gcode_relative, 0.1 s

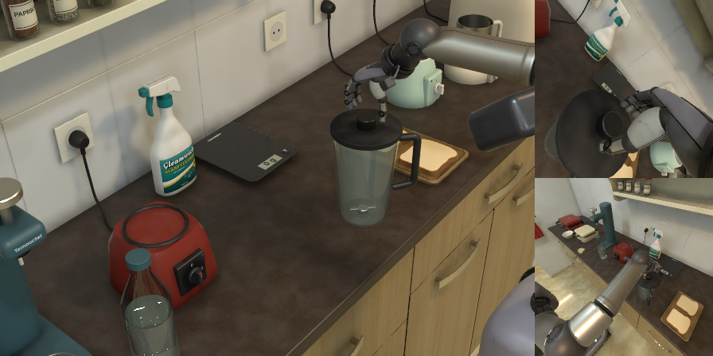R 565 -345 1127, 2 0 -100, 100 -8 2, 62, tips 13 2 105, 17 76 105, 4 77 105, -10 77 102. Camera -118 689 1853, 55 -60 -58, -76 -65 -4

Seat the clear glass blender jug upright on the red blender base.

G91 G1 X-8.3 Y-11.3 Z5.2 A4.7 B-3.1 C1.5 S61.3
